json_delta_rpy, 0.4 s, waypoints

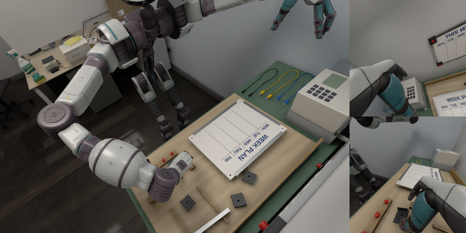R 642 -297 97, -40 -1 -92, -4 100 0, 40, tips 21 17 153, 21 99 154, 8 55 93. L 720 244 520, 0 0 -100, -97 -26 0, 119, tips 22 14 152, 30 -130 154, 6 -130 154. Base. Camera 1022 -424 891, -59 27 -76, 59 79 -18

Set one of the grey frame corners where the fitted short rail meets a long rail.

{"right": {"position": {"x": 1.0, "y": -2.4, "z": -46.0}, "rotation": {"roll": -0.4, "pitch": 0.7, "yaw": -0.8}, "thumb": {"thumb_x": 0.1, "thumb_y": 0.2, "thumb_z": 0.0}, "index": {"index_x": 0.0, "index_y": -0.5, "index_z": 0.5}, "middle": {"middle_x": 0.0, "middle_y": 0.0, "middle_z": 0.3}}, "left": {"position": {"x": 0.2, "y": 0.4, "z": -0.4}}, "base": {"forward": 0.0, "left": 0.1, "turn_left": 0.0}}
